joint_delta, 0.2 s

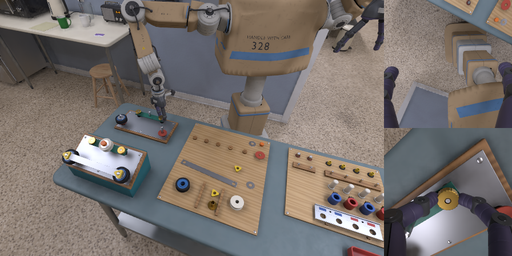R joints 52 104 -102 123 -42 -16 77, 109 -514 931, 0 0 -100, 91 41 0, 22, tips 0 -19 145, 0 19 145. L joints 152 25 -106 110 -84 56 -100, 282 201 1340, 0 0 -100, 0 -100 0, 126, tips 0 75 146, 0 -74 147. Torso joints 649. Base. Camera 915 -449 1653, -70 8 -71, 11 99 0

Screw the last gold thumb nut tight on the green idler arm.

R462499530501508502505485t500528486i500461477 L502499499498500502498500 B500500500
